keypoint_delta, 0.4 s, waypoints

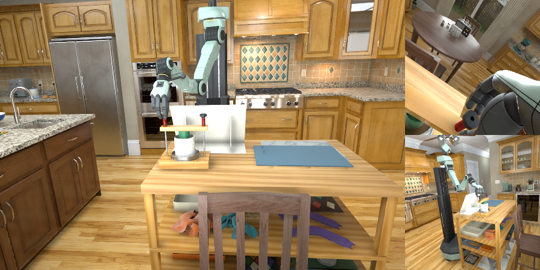R -193 240 1258, -1 100 0, -15 0 -99, 40, tips 19 26 149, 31 85 150, 8 85 149, -14 48 79. Base. Camera 496, -1 27 96, 100 3 0

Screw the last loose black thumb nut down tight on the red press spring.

R497501500471499485534499515t500505500i500494500m500496500r500500500 B500500500
